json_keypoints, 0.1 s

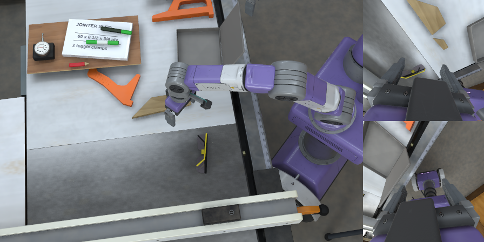R 429 12 203, 0 0 -100, 0 -100 0, 94. L 412 458 128, 0 0 -100, 0 -100 0, 94. Camera -9 953 1588, 25 -29 -92, -79 -61 -2
{"right": {"points": [429.1, 12.1, 323.0, 429.2, 69.1, 203.1, 429.3, -44.9, 203.0]}, "left": {"points": [412.2, 458.5, 248.3, 412.2, 401.5, 128.3, 412.1, 515.5, 128.3]}}

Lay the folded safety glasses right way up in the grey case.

{"right": {"points": [429.1, 12.0, 322.6, 429.1, 69.0, 202.6, 429.1, -45.0, 202.6]}, "left": {"points": [403.8, 456.6, 246.2, 404.6, 421.7, 125.6, 407.7, 495.6, 126.9]}}
